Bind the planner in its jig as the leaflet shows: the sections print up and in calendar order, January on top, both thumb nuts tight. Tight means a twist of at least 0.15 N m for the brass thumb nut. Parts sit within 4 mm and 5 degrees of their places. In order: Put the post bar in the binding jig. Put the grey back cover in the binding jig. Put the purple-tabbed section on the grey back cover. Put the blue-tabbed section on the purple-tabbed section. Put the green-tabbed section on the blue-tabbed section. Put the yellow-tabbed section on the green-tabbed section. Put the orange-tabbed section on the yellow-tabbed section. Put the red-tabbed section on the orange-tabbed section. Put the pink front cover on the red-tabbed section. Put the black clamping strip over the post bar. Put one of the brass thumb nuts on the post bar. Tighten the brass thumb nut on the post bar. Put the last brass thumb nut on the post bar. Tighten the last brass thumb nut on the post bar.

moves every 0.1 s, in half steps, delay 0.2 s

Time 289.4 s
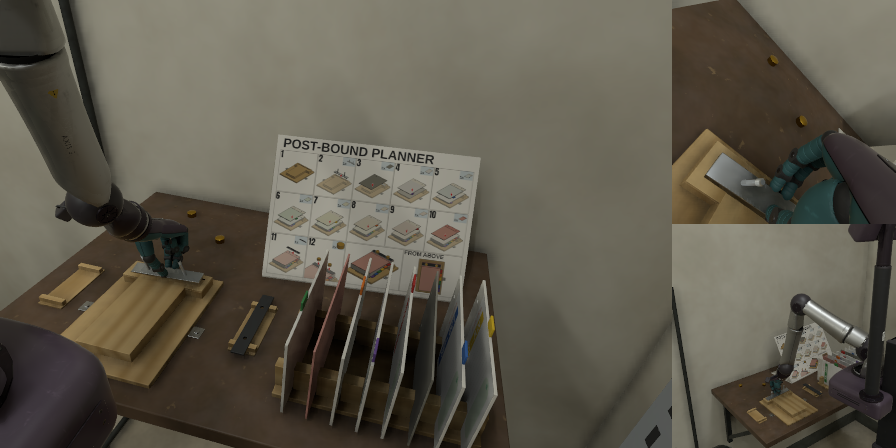C533 R428635417515599496525500597011t516533624i523560625m507559625r490543556l478542551e418499367

R503496497
R503502499501498498500
R503506499
R501504498
R500504496
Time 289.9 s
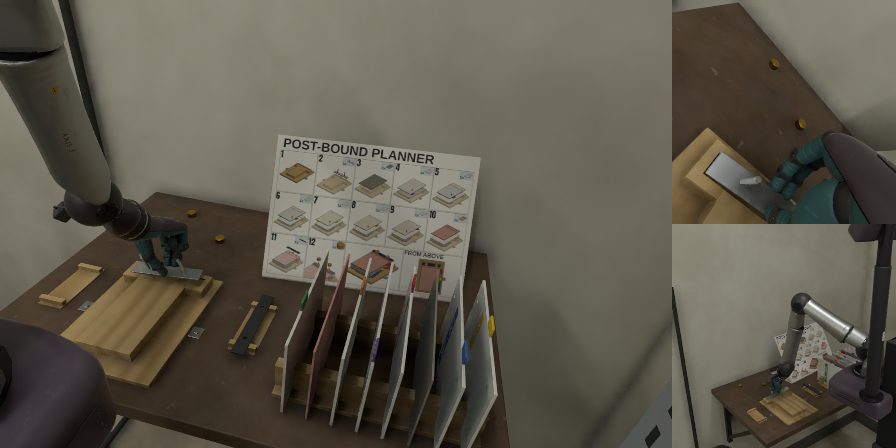C533 R428635417517599497522499598011t517533624i523560625m507559625r490543556l478542551e419499367

hold
R497502497
R496500498t502524489
hold
hold
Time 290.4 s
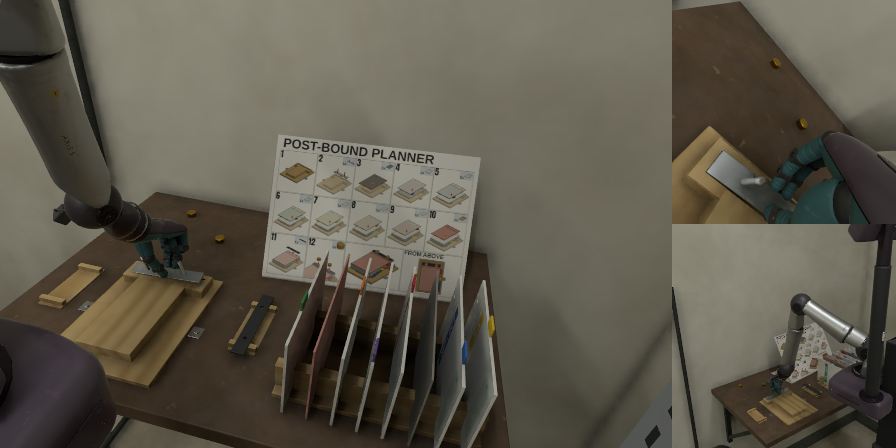C533 R427635417517599498522499598011t517533624i523560625m507559625r490543556l478542551e418499367

hold
R498500499t502519493i499494498m499491496
Rt501507498i500498499m499497499
Rt500499500i500501500m500501500
Rt500497500i500503500m500503500
Rt501495500i500505500m501505500
